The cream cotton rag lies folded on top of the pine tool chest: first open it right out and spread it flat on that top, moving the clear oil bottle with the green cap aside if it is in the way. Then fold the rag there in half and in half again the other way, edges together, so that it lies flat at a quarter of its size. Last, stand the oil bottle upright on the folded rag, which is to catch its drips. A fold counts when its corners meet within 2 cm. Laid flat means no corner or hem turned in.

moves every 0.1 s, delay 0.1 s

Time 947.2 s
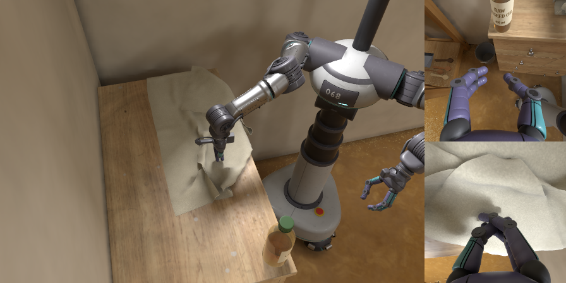C552 R504720409500600502479498598000t500515587i508486589m492486589e550664438 L590686352443576469470515594020t500516596i508485597m492484597e663664390

R507490500i500515506m500515506
Rt500488505
hold
hold
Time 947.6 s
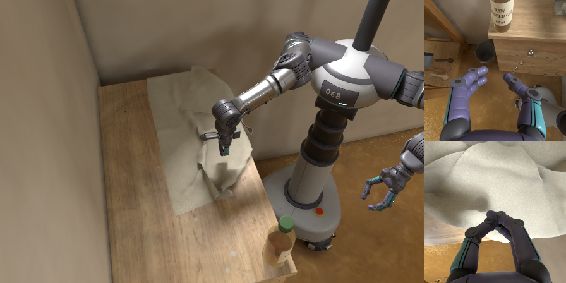C552 R508715409500600502479498598000t500505592i508495593m492495593e553661438 L590686352443576469470515594020t500516596i508485597m492484597e663664390

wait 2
R500499497499507500500
R499498493499515500500t500486505i500514504m500514504
R499498492500517500500t500476505i500524504m500524504
R499498492500517500500t500474503i500527503m500526503
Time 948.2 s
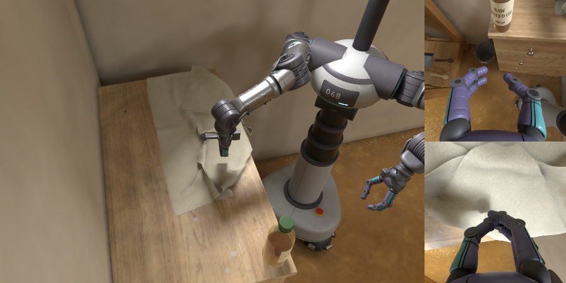C552 R507715407500600502490498599000t500503593i508497594m492497594e552662438 L591686352443576469470515594020t500516596i508485597m492484597e663664390

R499498492499517500500t500477502m500522502
R499497492499517500500t500487499i500513499m500513499
R500497493500517500500m500507499
R499498493500517500500t500496500i500503500
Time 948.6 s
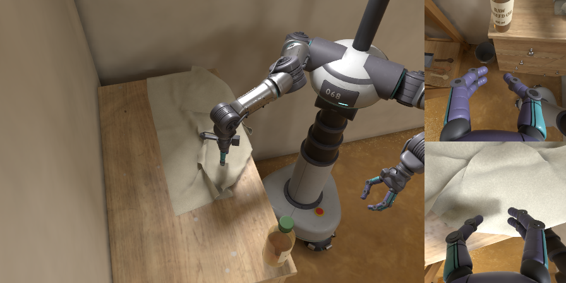C552 R507714403501600501519499598037t500476596i508524597m492524597e550665437 L590686352443576469470515594020t500516596i508485597m492484597e663664390

R499498492499517500500t500499500i500501500m500501500
R499498492499517500500
R500498492500517500500i500499500
R500498492500517500500
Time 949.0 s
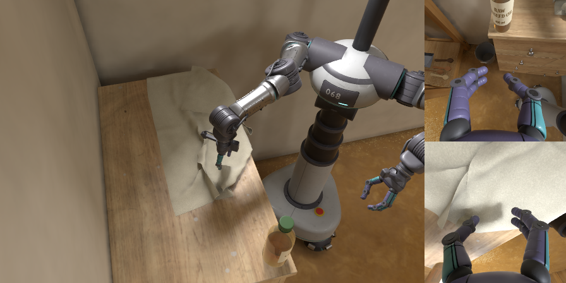C552 R507713400501600500541500591041t500473596i508526597m492526597e547667438 L590686352443576469470515594020t500516596i508485597m492484597e663664390

R499498492499517501500
R499498493499516501500
R500498496500510500500
hold
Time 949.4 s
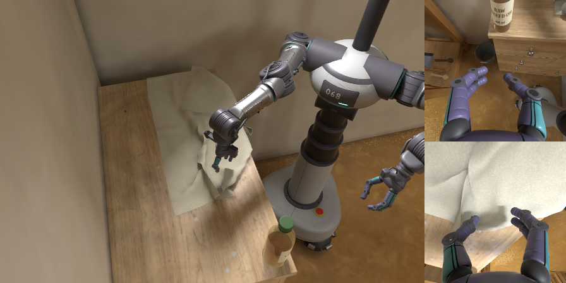C552 R506712397500600499563501577041t500474596i508525597m492526597e544670438 L590686352443576469470515594020t500516596i508485597m492484597e663664390

hold
R494499502500493503500t500498500i500502500m500502500 L484504515499503503500e495504497
R488498503500486505500t500495500i500506500m500505500 L467509531498507505500
R486498504501484506500t500492500i500509500m500508500 L461511536497508506500
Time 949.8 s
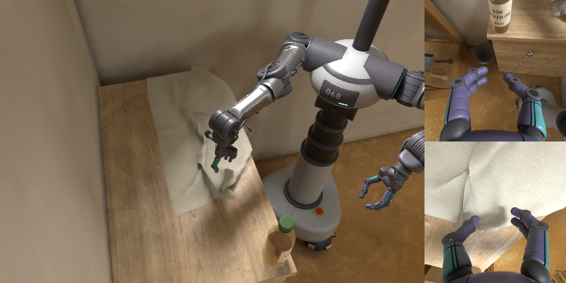C552 R505712397498600500562501578041t500473596i508525597m492526597e543671439 L588687354441575470471515594020t500516596i508485597m492484597e663665389

R486498505501484507500t500490500i500511500m500510500 L462511536497508507500
R487498505501484507500t500489500i500511500m500511500 L463511537498508507500
R487498504501484507500t500489500i500511500m500512500 L463511537498508507500
R486498504501484506500t500489501i500511500m500512500 L462511536498507507500
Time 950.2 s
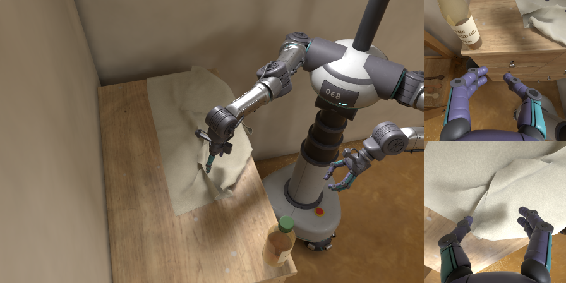C552 R499711398488599500541505591063t500463596i508537597m492536597e542670439 L570692370431568475481517597020t500516596i508485597m492484597e655665388

R487498505501484506500t500491500i500509499m500509499 L462512536498507506500
R487498505501484507500m500505500 L462511536498508506500e467509498
R487498504500484507500i500502500 L462511535498508507500
R486498504500484507500 L462512532498507507500
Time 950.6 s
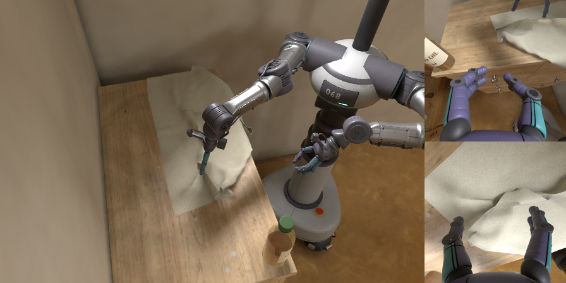C552 R493711400479598497517506598083t500451596i508548597m492549597e543669439 L553697387422560481491519598020t500516596i508485597m492484597e641667387

R486498505501484506500 L462512529498507506500
R487498505501484506500 L461513522499506506500
R487498505501484507500 L461514517499505506500
R487498504501484507500 L461514514499505506500
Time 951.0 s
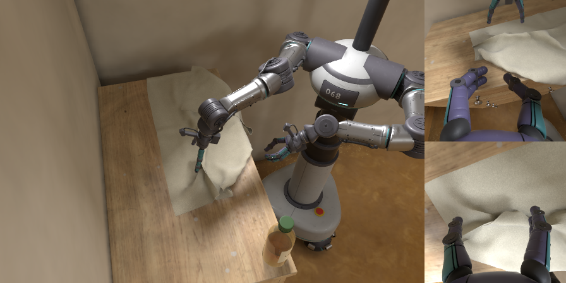C552 R486710402471595492491506599083t500450596i508549597m492550597e543667439 L536703399415552488499521598020t500516596i508485597m492484597e625673389

R486498504501484507500 L460514512499505506500e468521516
R486498505501485506500 L460515511499505505500e468520520
R487498505500485506500 L461515511500505505500
R488499505500486506500 L463514511500504505500
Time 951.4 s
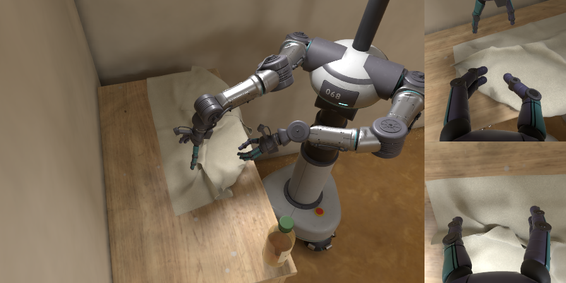C552 R480709404464592485467502594083t500450596i508549597m492550597e542665440 L518709405410544495505522597020t500516596i508485597m492484597e610681397

R489499504501487506500 L466514511500504504500
R491503503501489505500 L476508507500503504500
R493509503500491503500 L489500501
R496515502500494502500e494501503
